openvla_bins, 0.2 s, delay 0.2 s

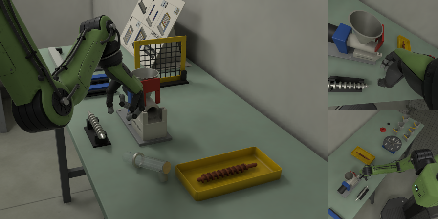R -114 6 1108, -28 88 38, 96 25 13, 34, tips 15 22 124, 24 71 125, 6 71 125, -10 40 66. Camera 615, 1 -90 -45

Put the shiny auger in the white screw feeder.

115 129 148 129 103 126 90 128 128 128 128 128 128 128 128 128 128 128 128
